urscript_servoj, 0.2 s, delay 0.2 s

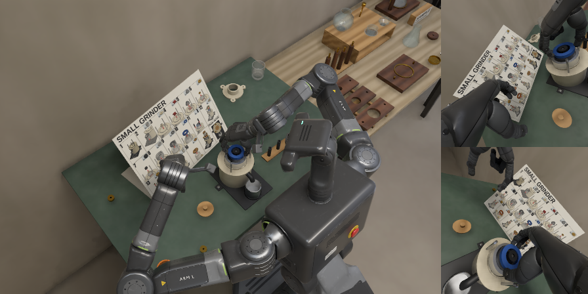R joints 107 27 -73 127 -107 89 -113, 389 3 969, 1 -1 -100, 84 54 0, 52, tips 15 12 124, 23 78 125, 6 79 126, -10 42 56, -22 42 51. L joints 90 65 -45 128 90 -89 31, 409 222 1002, 0 0 -100, -86 50 0, 68, tips 15 -5 124, 24 -88 125, 6 -88 125, -10 -40 66, -21 -39 60. Torso joints 180. Base. Camera -160 529 2078, 44 -37 -82, -65 -76 -1
servoj([1.8737, 0.4777, -1.2735, 2.2237, -1.8609, 1.5463, -1.9726]) # right
rq_move(118) # right
set_thumb([0.015, 0.012, 0.124]) # right
set_index([0.023, 0.078, 0.125]) # right
set_middle([0.006, 0.079, 0.126]) # right
set_ring([-0.010, 0.042, 0.056]) # right
set_little([-0.022, 0.042, 0.051]) # right
servoj([1.5646, 1.1428, -0.7824, 2.2383, 1.5680, -1.5608, 0.5405]) # left
rq_move(74) # left
set_thumb([0.015, -0.005, 0.124]) # left
set_index([0.024, -0.088, 0.125]) # left
set_middle([0.006, -0.088, 0.125]) # left
set_ring([-0.010, -0.040, 0.066]) # left
set_little([-0.021, -0.039, 0.060]) # left
set_torso([0.180])
set_base([0.000, 0.000, 0.0000])

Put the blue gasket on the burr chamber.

servoj([1.8642, 0.4791, -1.2821, 2.2330, -1.8756, 1.5421, -1.9661]) # right
rq_move(157) # right
set_thumb([0.015, 0.024, 0.123]) # right
set_index([0.023, 0.073, 0.125]) # right
set_middle([0.006, 0.072, 0.124]) # right
set_ring([-0.011, 0.042, 0.057]) # right
set_base([0.000, 0.000, 0.0001])
